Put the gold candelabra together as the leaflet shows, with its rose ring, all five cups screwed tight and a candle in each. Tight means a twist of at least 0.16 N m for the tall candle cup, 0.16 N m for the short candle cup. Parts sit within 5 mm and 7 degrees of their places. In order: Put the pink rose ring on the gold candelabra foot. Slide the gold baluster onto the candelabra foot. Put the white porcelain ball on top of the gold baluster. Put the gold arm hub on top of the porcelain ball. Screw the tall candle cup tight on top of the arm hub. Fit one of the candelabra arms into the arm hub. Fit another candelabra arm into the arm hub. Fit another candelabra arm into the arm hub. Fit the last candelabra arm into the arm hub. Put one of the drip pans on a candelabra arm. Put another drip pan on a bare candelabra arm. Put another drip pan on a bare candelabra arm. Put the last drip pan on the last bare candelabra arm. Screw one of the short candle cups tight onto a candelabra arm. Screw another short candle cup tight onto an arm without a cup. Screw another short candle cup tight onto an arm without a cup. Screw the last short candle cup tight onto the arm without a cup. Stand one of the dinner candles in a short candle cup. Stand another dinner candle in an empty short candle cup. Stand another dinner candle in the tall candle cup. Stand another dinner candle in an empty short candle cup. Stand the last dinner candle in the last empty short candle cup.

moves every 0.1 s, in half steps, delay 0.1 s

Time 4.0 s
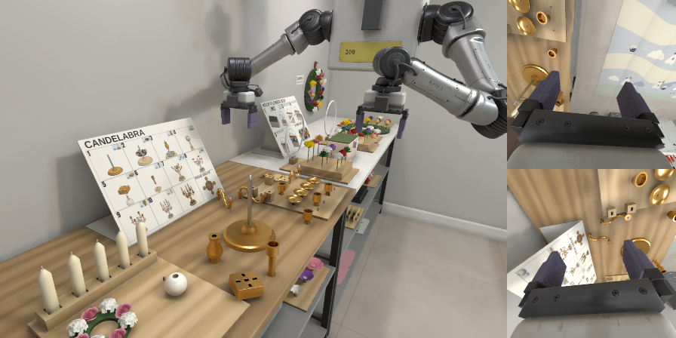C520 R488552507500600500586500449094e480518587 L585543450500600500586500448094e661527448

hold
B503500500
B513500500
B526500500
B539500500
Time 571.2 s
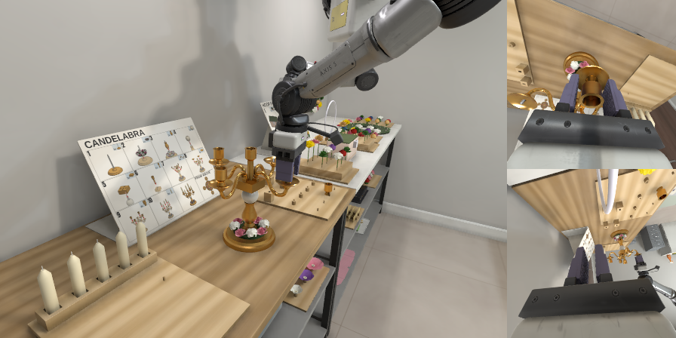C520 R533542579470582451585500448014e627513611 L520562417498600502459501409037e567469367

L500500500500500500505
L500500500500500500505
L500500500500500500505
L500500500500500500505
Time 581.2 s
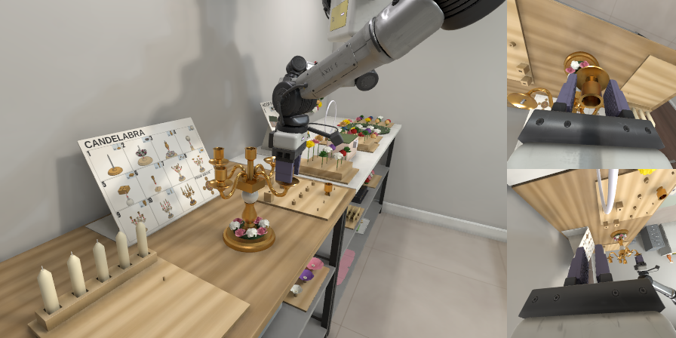C520 R533542579470582451585500448014e627513611 L520563417498600502459501409046e568469367

L500500500500500500496
hold
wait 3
L500500500500500500496
hold
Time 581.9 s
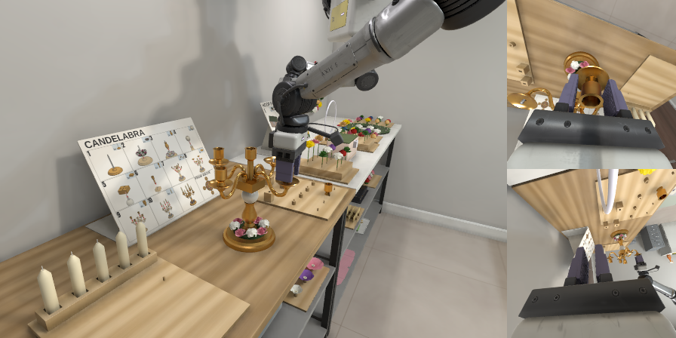C520 R533542579470582451585500448014e627513611 L520563417498600502459501409038e568469367

L500500500500500500496
hold
L500500500500500500496
hold
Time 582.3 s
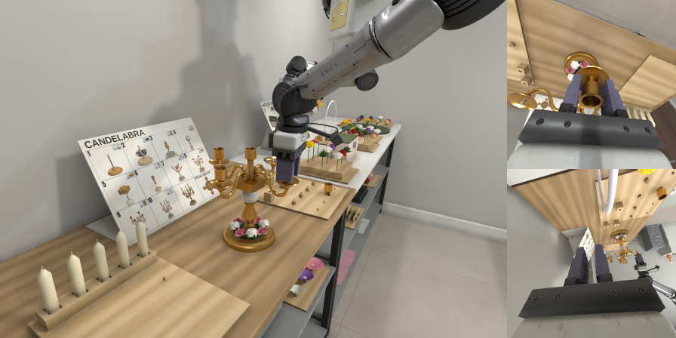C520 R533542579470582451585500448014e627513611 L520563417498600502459501409030e568469367

L500500500500500500496
hold
L500500500500500500496
hold
hold
hold
L500500500500500500505
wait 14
L500500500500516500500
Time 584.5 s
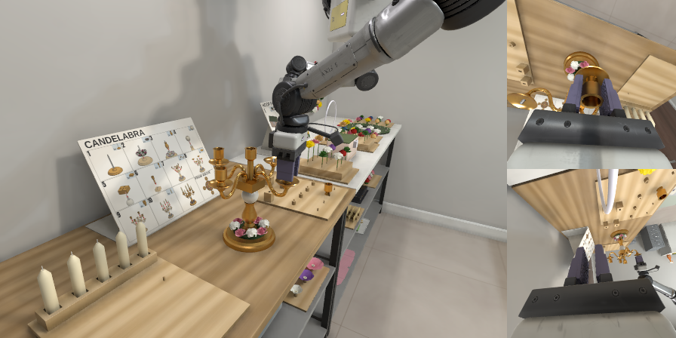C520 R533542579470582451585500448014e627513611 L520563417498600502459501409029e568469367

L500500500500548500500
L500500500498572500500
L500500500498582502500
L500500500498584502500
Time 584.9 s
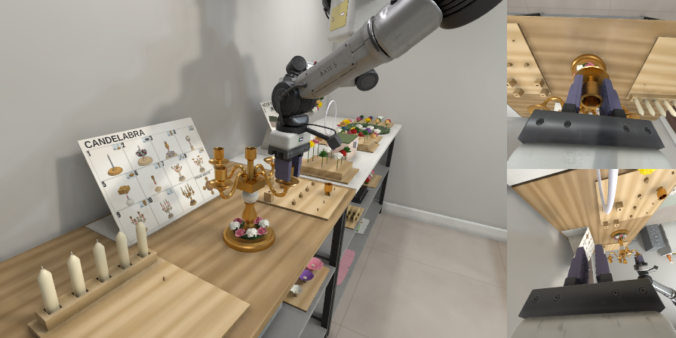C520 R533542579470582451585500448014e627513611 L520563417499600502425500434029e567469367

L500500500500586502500
L500500500500584502500
L500500500498584502500
L500500500498584502500
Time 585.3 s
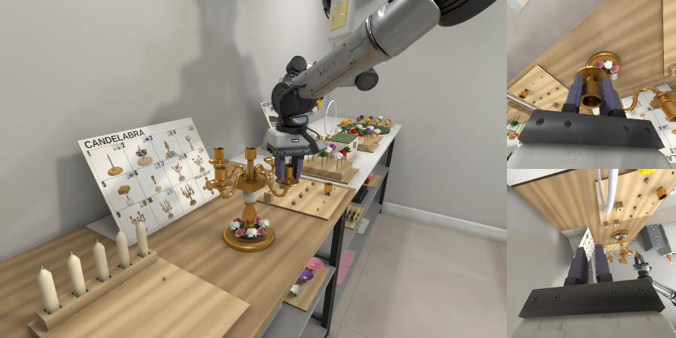C520 R533542579470582451585500448014e627513611 L520563416499600502401499488029e566468367

L500500500500586502500
L500500500500586502500
L500500500500584502500
L500500500498584502500
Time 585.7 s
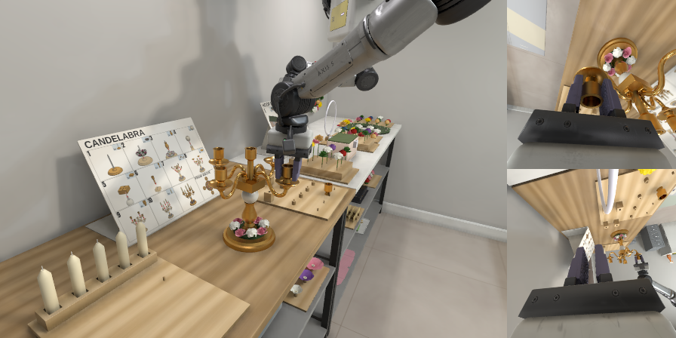C520 R533542579470582451585500448014e627513611 L520563416500600502411499546029e565468367

L500500500500584502500
L500498500500584502500
L498498500499584504500
L498498500499586504500
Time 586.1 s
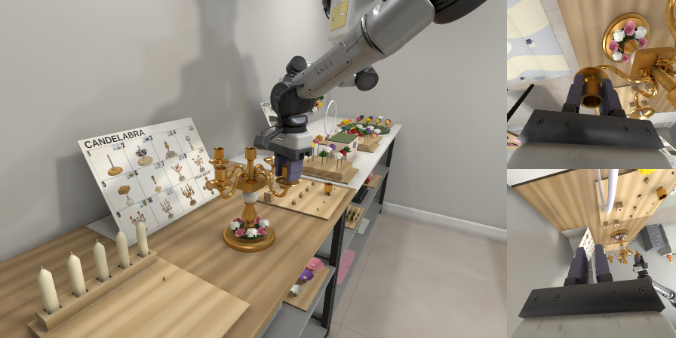C520 R533542579470582451585500448014e627513611 L520563416500600501452499588029e564467367

L500500500500586502500
L500500500500584502500
L500500500500584502500
L500498500500584502500
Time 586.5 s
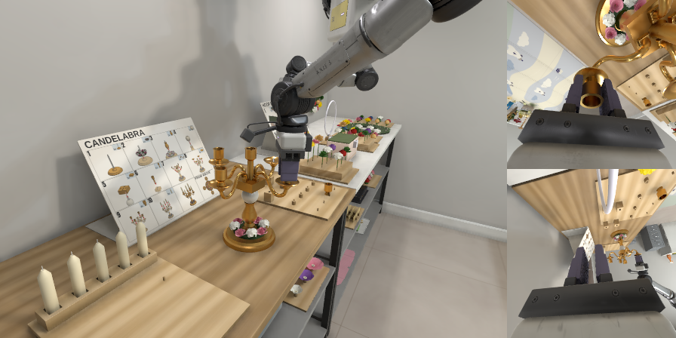C520 R533542579470582451585500448014e627513611 L520563416499600500510500599029e563467367

L500498500500570502500
L500500500502538500500
L500500500502512500500
hold
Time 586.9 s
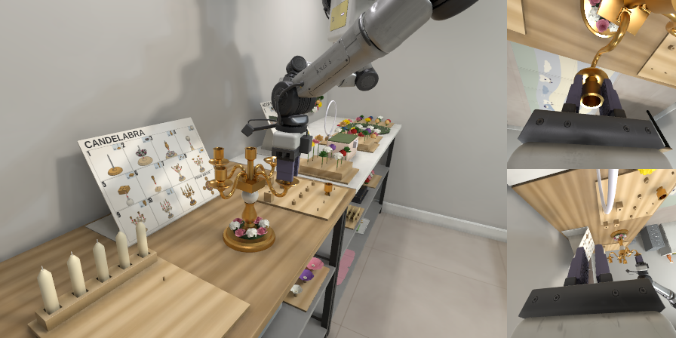C520 R533542579470582451585500448014e627513611 L520563416499600501541500591029e563466367

hold
L500500500500500500517
hold
hold
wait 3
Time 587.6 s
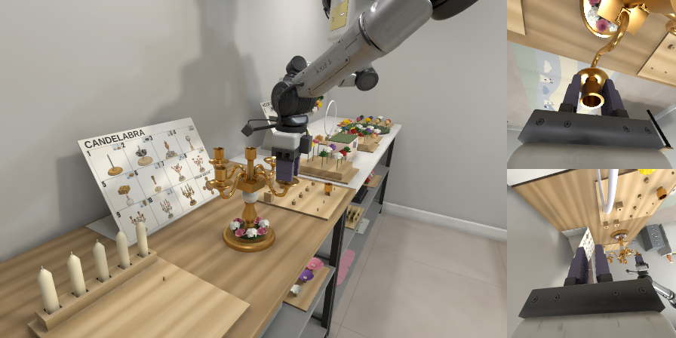C520 R533542579470582451585500448014e627513611 L520563417499600501541500591043e563466367

hold
hold
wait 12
L500500500500488500500
L500500500500464500500
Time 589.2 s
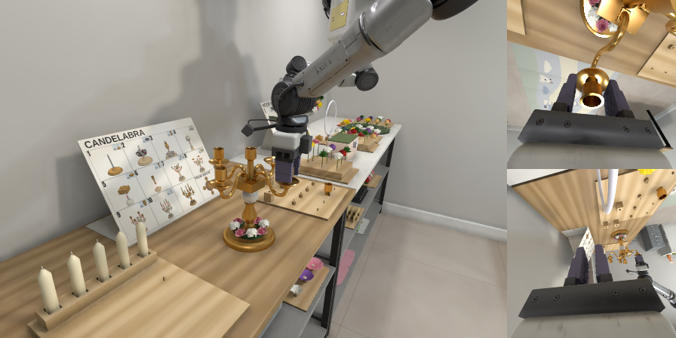C520 R533542579470582451585500448014e627513611 L520563416499600501539500592046e563466367

L500500500500444498500
L500500500502436498500
L500500500502434500500
L500500500500434500500
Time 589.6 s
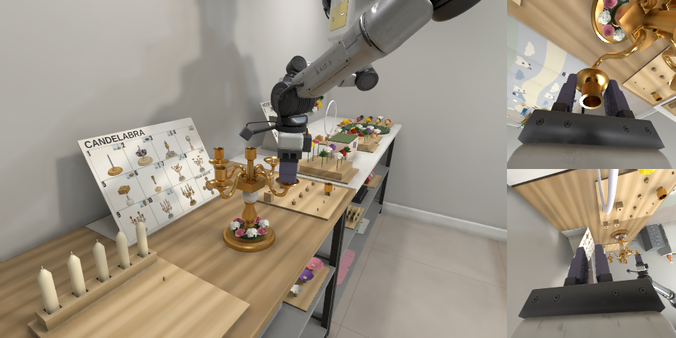C520 R533542579470582451585500448014e627513611 L520563416499600501498499600046e564467367

L500500500500434498500
L500500502502434498500
L502500500502434500500
L502500500500436500500
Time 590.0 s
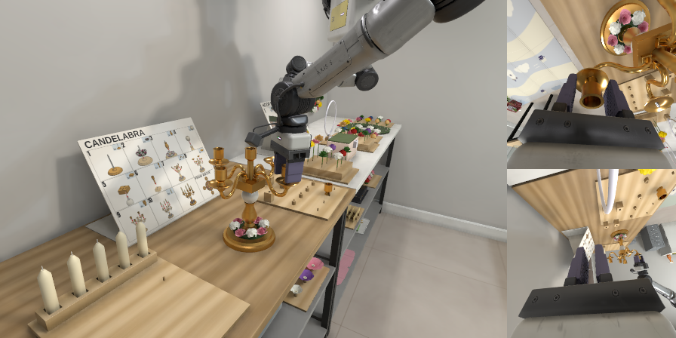C520 R533542579470582451585500448014e627513611 L520563417499600502453498588046e564467367

L500500500500436498500
L498500500502434498500
L498500500502434498500
L500500500500434500500
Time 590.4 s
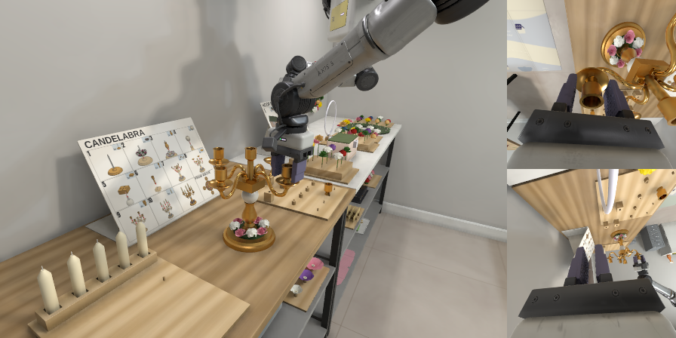C520 R533542579470582451585500448014e627513611 L520563416499600502418498558046e565467367

L500500502500436500500
L500500502500436498500
L498500500502434498500
L500500500502434498500
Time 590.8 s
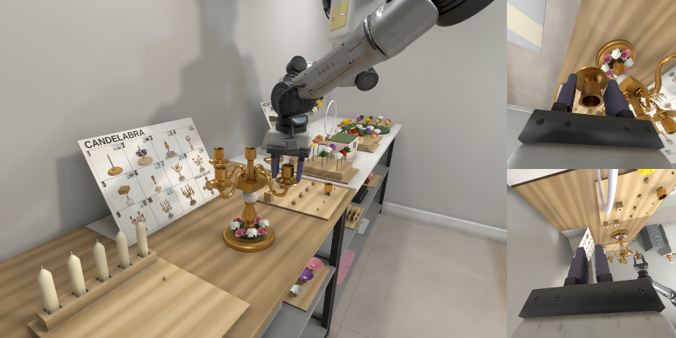C520 R533542579470582451585500448014e627513611 L520563417499600502401499515046e566468367

L502500498500434500500
L500500500500436500500
L500500500500436498500
L500500500502434498500
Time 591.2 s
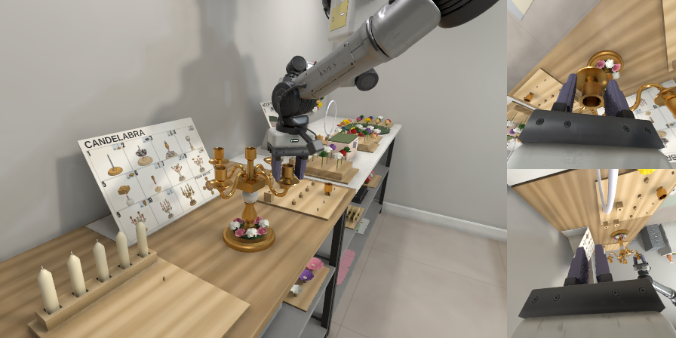C520 R533542579470582451585500448014e627513611 L520563417499600502405499469046e567469367

L502500500502434498500
L500500500500434500500
L500500500500436500500
L500500500500436498500
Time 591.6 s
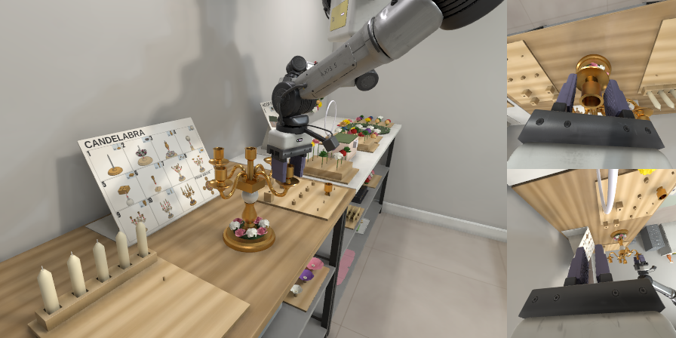C520 R533542579470582451585500448014e627513611 L520563417498600502429500430046e568470368

L500500498502434498500
L500500498502446500500
L500500500500470500500
hold
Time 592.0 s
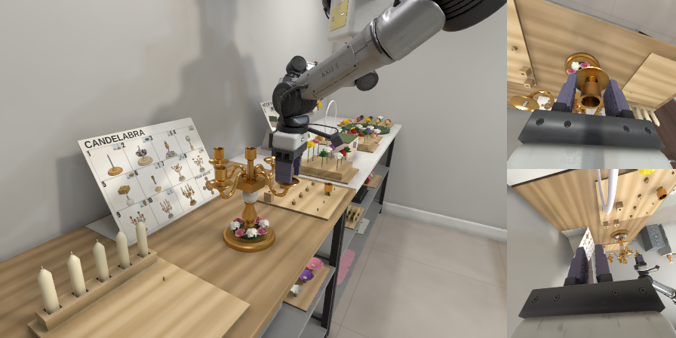C520 R533542579470582451585500448014e627513611 L521563416498600502458501409046e569470368

hold
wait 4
L500500500500500500496
hold
hold
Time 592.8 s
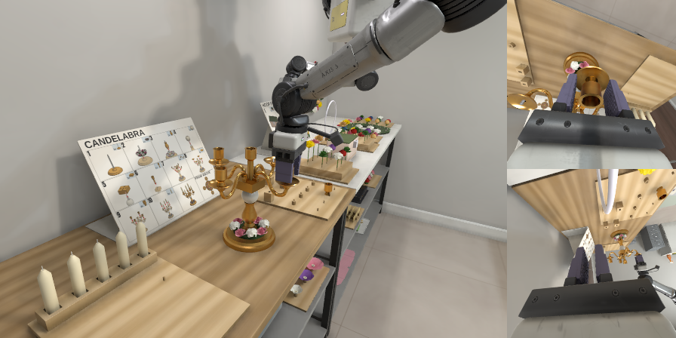C520 R533542579470582451585500448014e627513611 L520563417498600502459501409045e569470368

L500500500500500500496
L500500500500500500496
L500500500500500500496
L500500500500500500496
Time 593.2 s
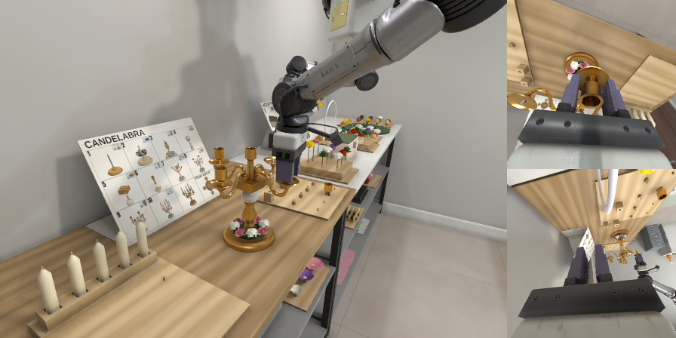C520 R533542579470582451585500448014e627513611 L520563417498600502459501409037e569470368

L500500500500500500496
L500500500500500500496
L500500500500500500496
L500500500500500500496
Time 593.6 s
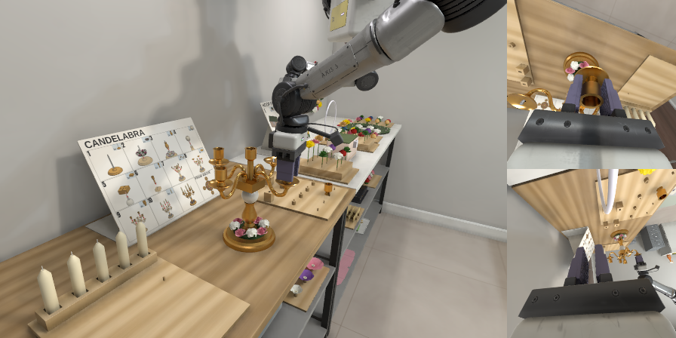C520 R533542579470582451585500448014e627513611 L520563417498600502459501409029e569470368

hold
L500500500500500500496
hold
hold
hold
hold
hold
L500500500500500500505
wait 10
L500500500500516500500
L500500500500546500500
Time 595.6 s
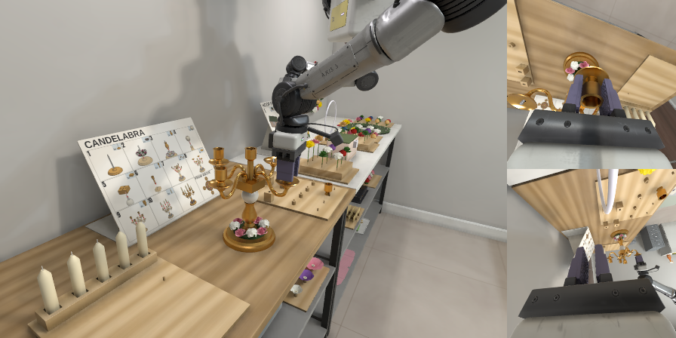C520 R533542579470582451585500448014e627513611 L520563417498600502456501410029e569470368

L500500500500572502500
L500500500500584502500
L500500500498586502500
L500500500498584502500
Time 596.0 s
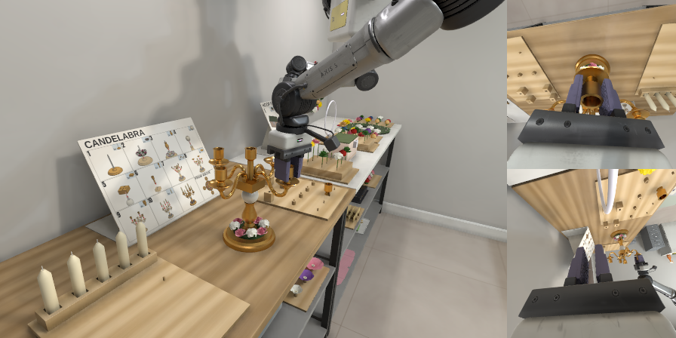C520 R533542579470582451585500448014e627513611 L520563417499600502415500447029e567469367

L500500500498584502500
L500500500500584502500
L500500498500584502500
L500500500500584502500
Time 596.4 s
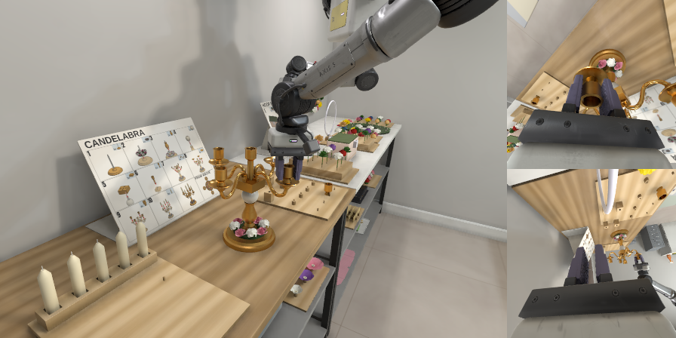C520 R533542579470582451585500448014e627513611 L520563416499600502400499503029e566468367

L500500500498586502500
L500500500498586502500
L500500500500584502500
L500500500500584502500
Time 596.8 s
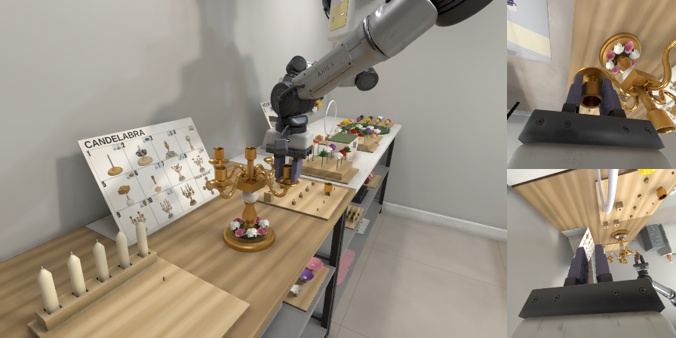C520 R533542579470582451585500448014e627513611 L520563416500600502419499559029e565468367

L500498500499584504500
L500498500499584504500
L500498500500584502500
L500498500500586502500
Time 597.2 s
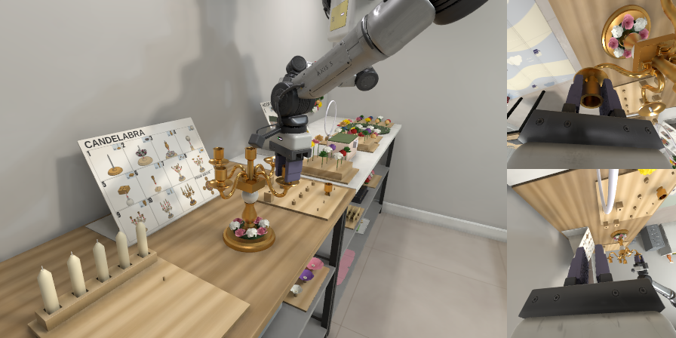C520 R533542579470582451585500448014e627513611 L520563416500600501466499594029e564468367

L500500500500586502500
L500500500500584502500
L498500498500584502500
L500500498500570502500
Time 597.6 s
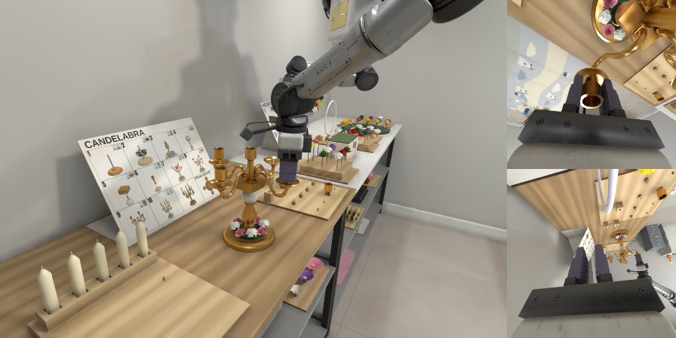C520 R533542579470582451585500448014e627513611 L520563416499600500525500597029e563467367

L500500500502538502500
L500498500502512500500
L500498500
hold
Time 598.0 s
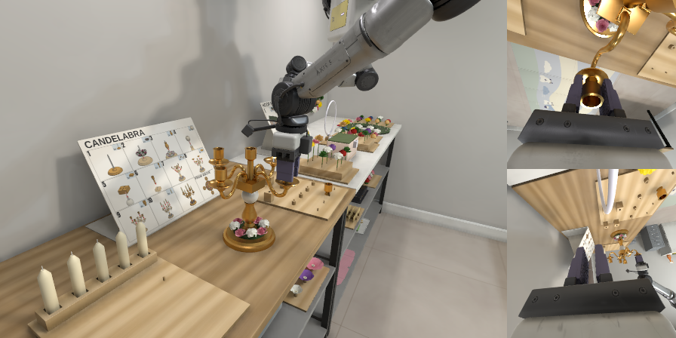C520 R533542579470582451585500448014e627513611 L520563416499600501542500591029e563467367

L500500500500500500517
hold
hold
hold
hold
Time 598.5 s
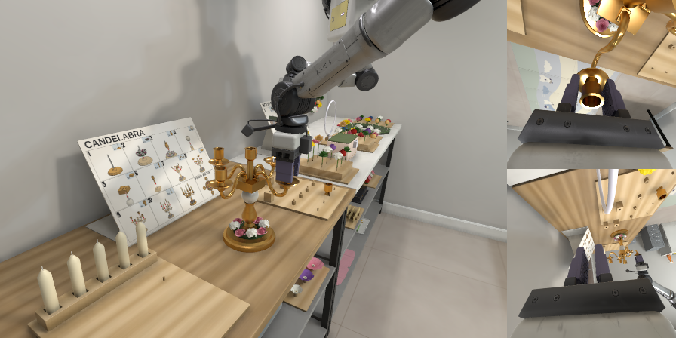C520 R533542579470582451585500448014e627513611 L520563416499600501542500591046e563467367

hold
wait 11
L500500500500488500500
L500500500500464500500
L500500500500444500500
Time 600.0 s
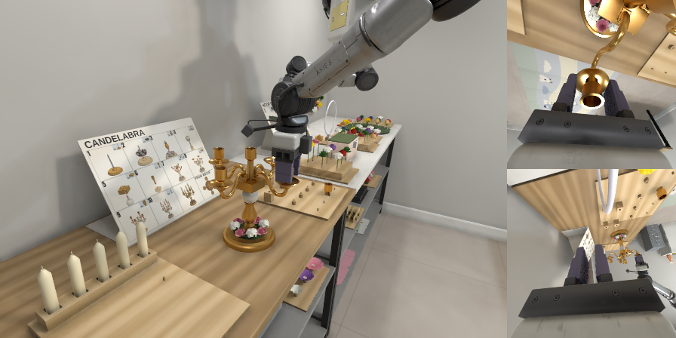C520 R533542579470582451585500448014e627513611 L520563416499600501536500593046e563467367

L502500500502436498500
L502500500502434498500
L500500500500434500500
L500500500500434500500
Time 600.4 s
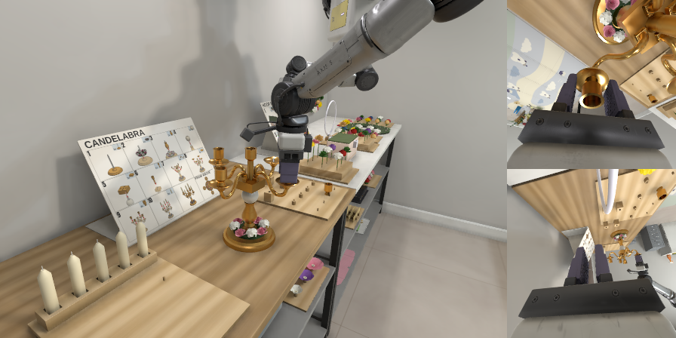C520 R533542579470582451585500448014e627513611 L520563416499600501492499600046e564467367

L500500502502434498500
L500500500502434498500
L500500500500436498500
L500500500500436500500
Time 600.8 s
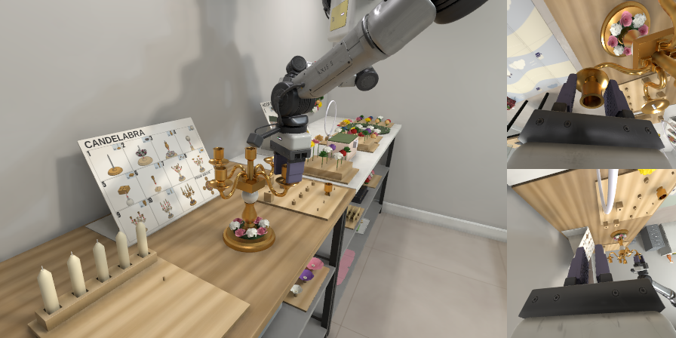C520 R533542579470582451585500448014e627513611 L520563416499600502448498585046e565468367

L500500500500434500500
L500500500502434498500
L500500500502434498500
L498500500500434500500
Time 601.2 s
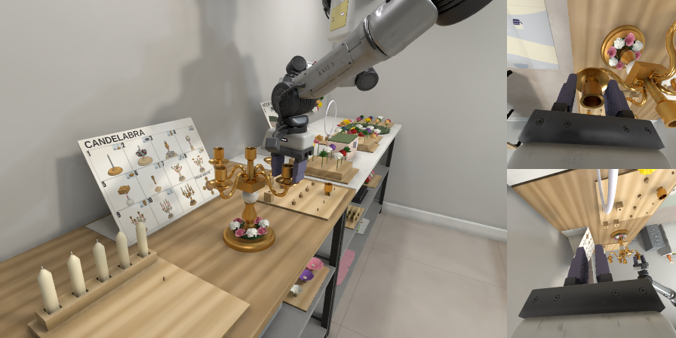C520 R533542579470582451585500448014e627513611 L520563416499600502415498553046e566468367

L500500500500436498500
L500500500502436498500
L500500500502434498500
L502500500500434500500
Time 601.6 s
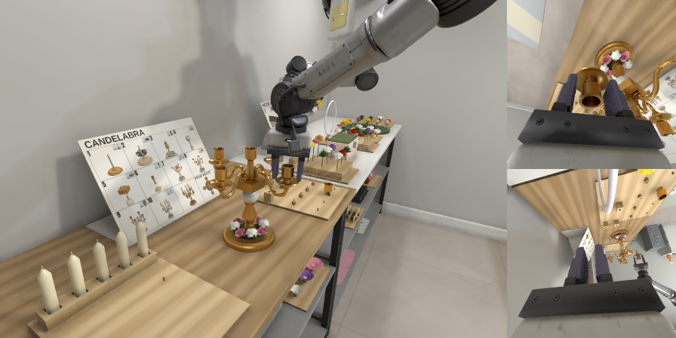C520 R533542579470582451585500448014e627513611 L520563416499600503400499509046e567469367

L500500500500436500500
L500500500500436498500
L500500498500434498500
L500500500502434498500
